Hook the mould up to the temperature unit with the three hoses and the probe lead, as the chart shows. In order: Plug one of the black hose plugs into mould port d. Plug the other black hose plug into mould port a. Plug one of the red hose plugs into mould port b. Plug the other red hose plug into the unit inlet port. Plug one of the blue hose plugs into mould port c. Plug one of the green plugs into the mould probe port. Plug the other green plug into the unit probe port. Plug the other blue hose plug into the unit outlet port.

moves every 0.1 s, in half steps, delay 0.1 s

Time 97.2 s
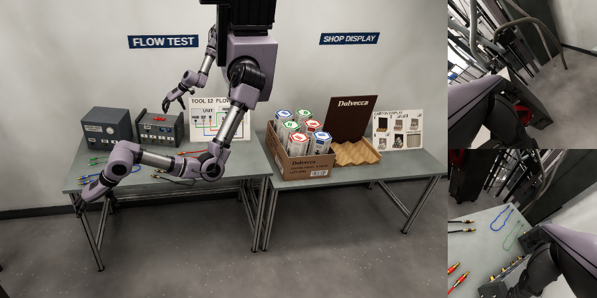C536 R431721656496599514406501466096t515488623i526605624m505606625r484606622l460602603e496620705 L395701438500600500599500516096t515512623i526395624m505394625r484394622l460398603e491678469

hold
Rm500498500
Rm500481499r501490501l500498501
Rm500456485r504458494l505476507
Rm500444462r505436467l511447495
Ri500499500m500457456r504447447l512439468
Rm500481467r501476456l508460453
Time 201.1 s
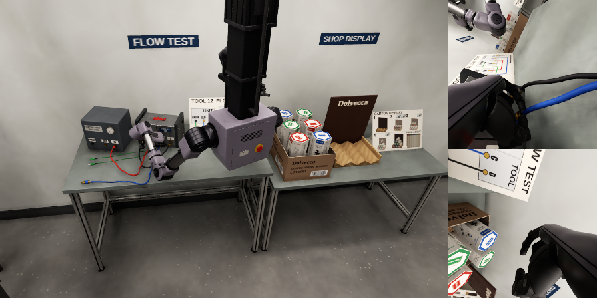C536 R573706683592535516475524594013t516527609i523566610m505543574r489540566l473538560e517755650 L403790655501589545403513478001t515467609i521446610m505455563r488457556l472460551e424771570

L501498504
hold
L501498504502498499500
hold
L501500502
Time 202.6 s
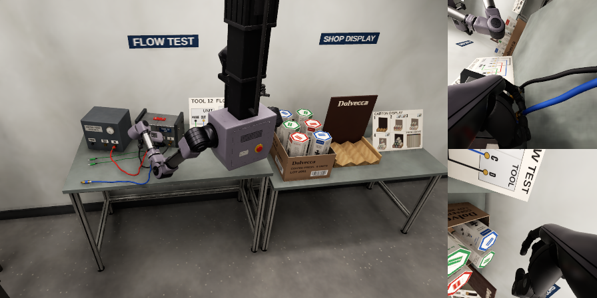C536 R573706683592535516475524594013t516527609i523566610m505543574r489540566l473538560e517755650 L403790656504589546402514482001t515467609i521447610m505455563r488457556l472460551e423769572

L506494526t503481490i499516489
L506494529
L507494533
L506494529
hold
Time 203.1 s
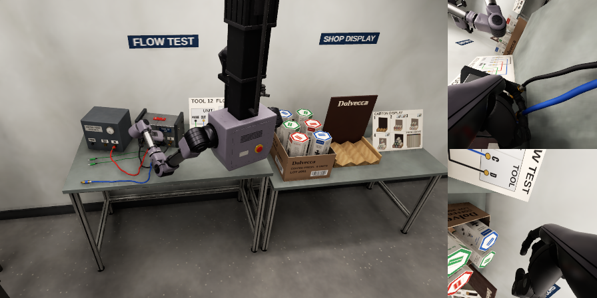C536 R573706683592535516475524594013t516527609i523566610m505543574r489540566l473538560e517755650 L403790658504589544402513482001t516467608i521447609m505455563r488457556l472460551e424768576

hold
L502498509
L499502493
L500502490
hold
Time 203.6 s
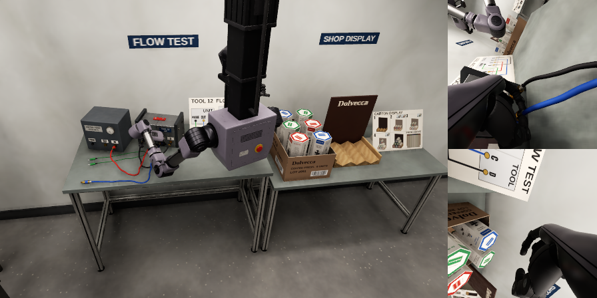C536 R573706683592535516475524594013t516527609i523566610m505543574r489540566l473538560e517755650 L403790658504589546402513482001t515467609i521447609m505455563r488457556l472460551e424769574

hold
hold
L500502497t503481491
L499502498t502487493i499509493m500500502r500501502l500500502
L499500498t501498498i500497498m500500506r500501505l501502505
L499496496t500506501i501488500m500503509r500503509l501503506
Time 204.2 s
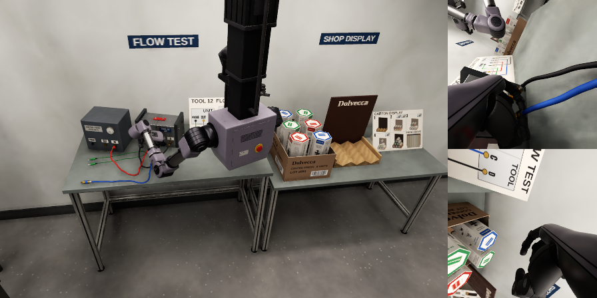C536 R573706683592535516475524594013t516527609i523566610m505543574r489540566l473538560e517755650 L403790658504589546402514483000t515466609i521447610m505455563r488457556l472460551e424769574

L499476486t500508501i501487500m500501508l501502506
L493456472500496500500t500509501i501489501m500500506r500501505l500500505
L463448458497476505500t500504499i500496500m500499503r500500502
L432452449494456508500t501500499
L413460445492446509500i500501500
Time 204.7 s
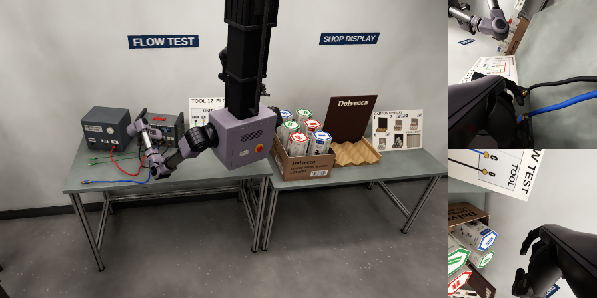C536 R573706683592535516475524594013t516527609i523566610m505543574r489540566l473538560e517755650 L399782652499589545404512475015t515475609i523433609m505456574r489460565l473462559e419768567

L404470447495442509500
R500500500 L398478449496442511500
L397484447498444510500
L396488449498444510500
L394490450500444510500
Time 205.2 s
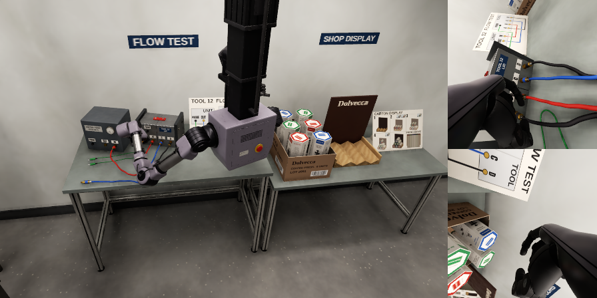C536 R573706683592535516475524594013t516527609i523566610m505543574r489540566l473538560e517755650 L373775638471590532428502431013t516473608i523434609m505457574r489460566l473462560e408759545

L395492454502446512500
L393496456503446510500
L389498459506444511500
L387502463509444511500
L386510475512442511500
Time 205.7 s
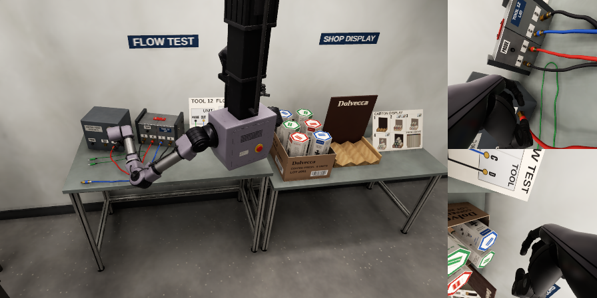C536 R573706683592535516475524594013t516527609i523566610m505543574r489540566l473538560e517755650 L344772625452587514471500404013t516473608i523434609m505456574r489460566l473462560e404752534

L386522485512440511500
L394536497513438513500
L398546509513436513500
L411552521510440512500
L429546533507448512500
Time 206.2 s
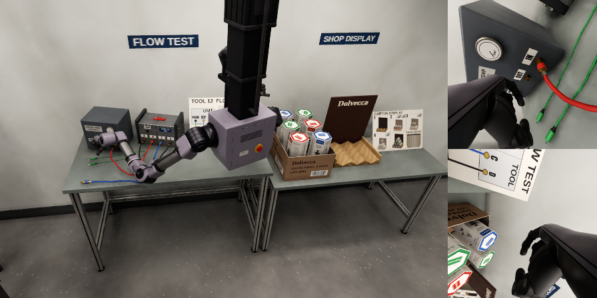C536 R573706683592535516475524594013t516527609i523566610m505543574r489540566l473538560e517755650 L313779621443582494526511404013t516473608i523434609m505457574r489460566l473462560e407758551

L450538536505458509500
L468528534504470507500
L485518523501484504500
hold
hold
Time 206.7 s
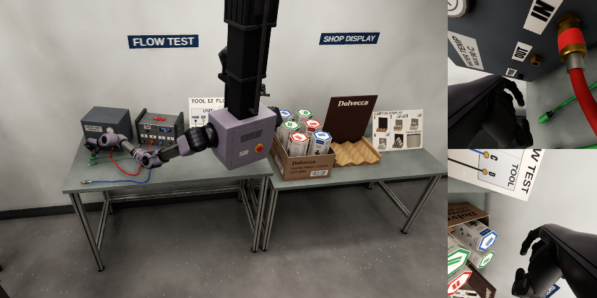C536 R573706683592535516475524594013t516527609i523566610m505543574r489540566l473538560e517755650 L300787627443579480555519418013t516473608i523434609m505457574r489460566l473462560e409755575

hold
hold
hold
L501516502
L501534502498502501500
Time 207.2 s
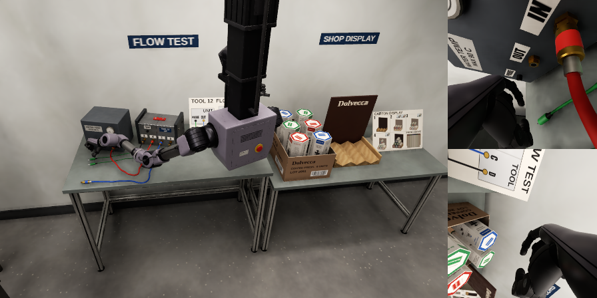C536 R573706683592535516475524594013t516527609i523566610m505543574r489540566l473538560e517755650 L301787628442579479555518418013t516473608i523434609m505457574r489460566l473462560e410755576

L503542503
L503542503
L501534502
L500524500
L500512500
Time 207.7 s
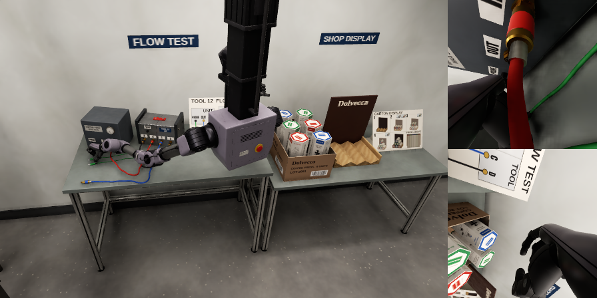C536 R573706683592535516475524594013t516527609i523566610m505543574r489540566l473538560e517755650 L301797628442579479554518418013t516473608i523434609m505457574r489460566l473462560e411755578

hold
hold
hold
Lt500498500i500503500
Lt500496500i500505500
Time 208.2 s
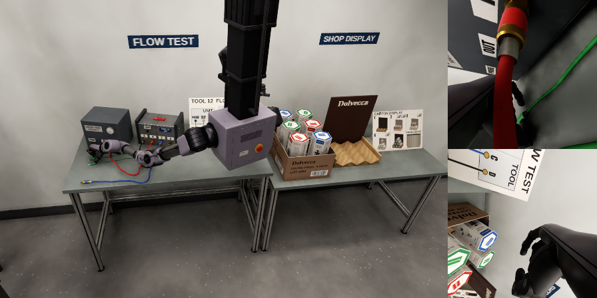C536 R573706683592535516475524594013t516527609i523566610m505543574r489540566l473538560e517755650 L301798628442579479554518418013t516473608i523434609m505457574r489460566l473462560e411755579

hold
Lt500497500i500505500
Lt500498500i500505500
Lt500498500i500505500
Lt500497500i500505500
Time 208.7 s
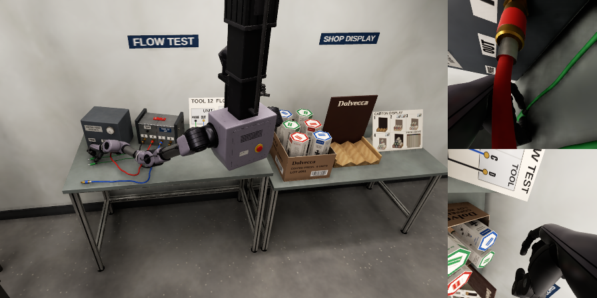C536 R573706683592535516475524594013t516527609i523566610m505543574r489540566l473538560e517755650 L301798628442579479554518418004t516469608i522441610m505457574r489460566l473462560e411755579

Lt500497500i500505500
Lt500500499i500501499
Lt501498498i500503497m500500499r500500499l500500499
Lt501495497i500505496m500500497r500500497l500500497
Lt501494497
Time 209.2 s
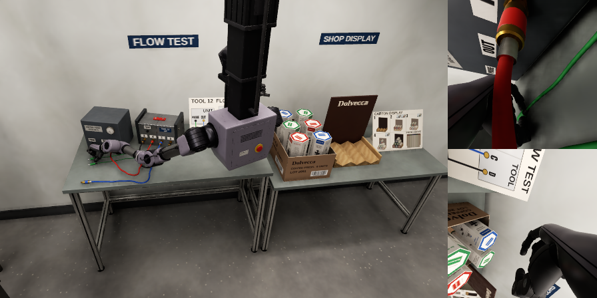C536 R573706683592535516475524594013t516527609i523566610m505543574r489540566l473538560e517755650 L301798628442579479554518418002t516468608i522444609m505456574r489460565l473462559e411755579

L500488500t501493498i500506498m500500497r500500497
L499466498500502500500m500500497r500500497l500500498
L504450492497512500500i500506497m500500497l500500498
L514446483496532498500i500507496m500500497r500500497l500500498
L525452477493550498500t501494498m500500497r500499497l500500498
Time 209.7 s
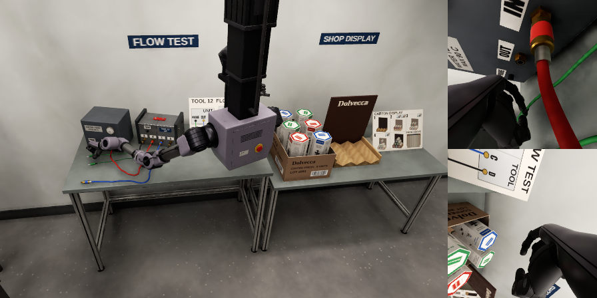C536 R573706683592535516475524594013t516527609i523566610m505543574r489540566l473538560e517755650 L302791627440578482548517414001t515466608i522444610m505456569r489460561l473462555e410756575

L534458475490560498500
L539460478489562499500m500500497r500499498l500499498
L543460480489564499500
L547464482490562500500m500500497r500499498l500499498
L553466482488564502500
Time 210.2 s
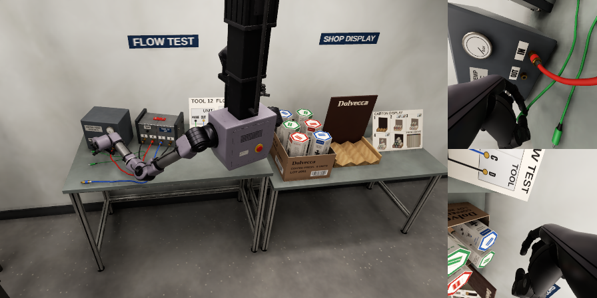C536 R573706683592535516475524594013t516527609i523566610m505543574r489540566l473538560e517755650 L312780622437578508497508400001t515466608i522444610m505456565r488459557l473461553e405756551

L557474487487562503500
L561476496488562505500m500499499r500499499l500499499
L568482504488560507500
L580486509486560511500
L590490514486558514500
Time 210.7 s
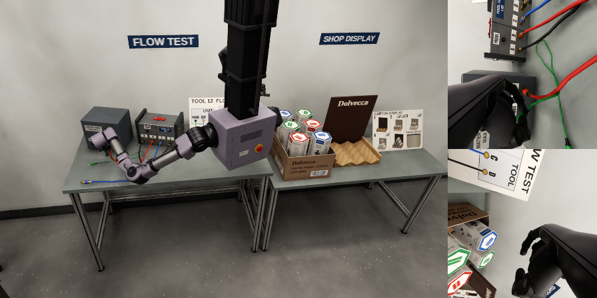C536 R573706683592535516475524594013t516527609i523566610m505543574r489540566l473538560e517755650 L328773622443576532445494417001t515466608i522445610m505455562r488457555l472460551e400747535

L599492520487560519500
L603494527488558520500
L606500534491554520500
L606502547493550524500
L598502556495546522500
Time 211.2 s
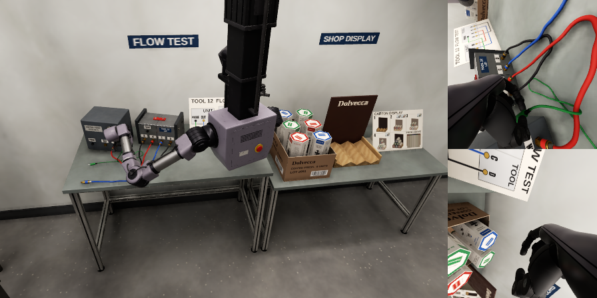C536 R573706683592535516475524594013t516527609i523566610m505543574r489540566l473538560e517755650 L355771629451570552415472456001t515466608i522445610m505455562r488457555l472460551e401748532

L591500570498542523500
L577498581499536521500
L561496584500528518500
L543494581500520513500
L525498568499512508500
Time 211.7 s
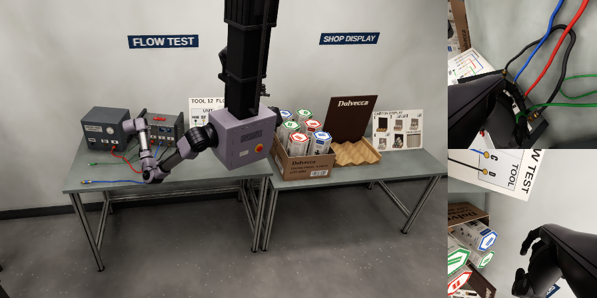C536 R573706683592535516475524594013t516527609i523566610m505543574r489540566l473538560e517755650 L377771649458561567412455485001t515466608i522445610m505455562r488457555l472460551e413765555

L512502549
L506506529
hold
hold
hold
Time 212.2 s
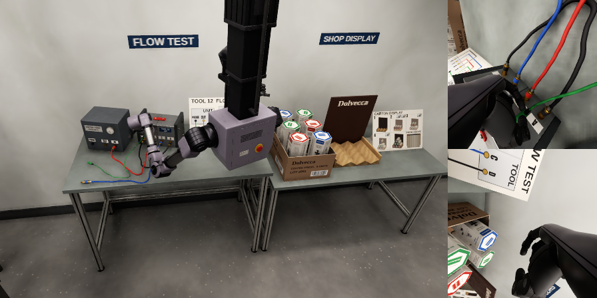C536 R573706683592535516475524594013t516527609i523566610m505543574r489540566l473538560e517755650 L379771659458560568413452489001t515466608i522445610m505455562r488457555l472460551e421768571

L500500500
hold
hold
hold
hold
